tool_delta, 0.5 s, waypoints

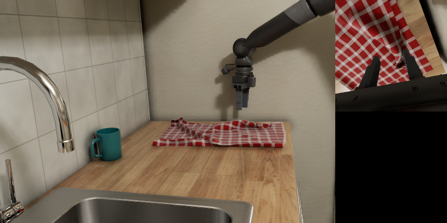R 271 278 1307, -7 100 0, 56 4 82, 48. Camera 369, -2 21 98, 100 7 0

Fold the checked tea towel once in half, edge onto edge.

R434527514495493474503
